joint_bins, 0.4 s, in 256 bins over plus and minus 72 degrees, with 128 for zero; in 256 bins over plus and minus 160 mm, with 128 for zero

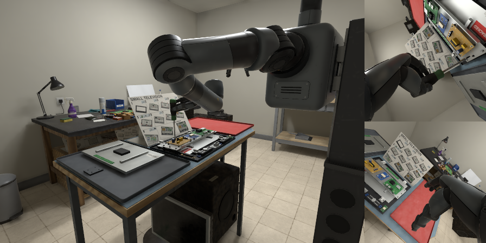R joints 5 85 23 113 -89 81 -172, 466 -310 383, 0 0 -100, 96 28 0, 96, tips 17 -13 122, 29 106 123, 6 107 125, -18 107 121. L joints 54 76 -90 139 -18 -72 25, 521 167 229, 77 55 -34, -55 83 11, 24, tips 17 -26 123, 25 -67 125, 6 -67 125, -14 -62 121. Torso joints 741. Base. Camera -131 809 370, 67 -71 -22, -73 -69 -1

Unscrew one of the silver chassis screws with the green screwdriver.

128 128 128 128 128 128 128 255 128 128 128 128 128 128 128 128 128 128 128 128 123 145 128 128 111 161 134 25 128 128 128 128 128 128 128 128 128 128 128 128 128 128 128 128
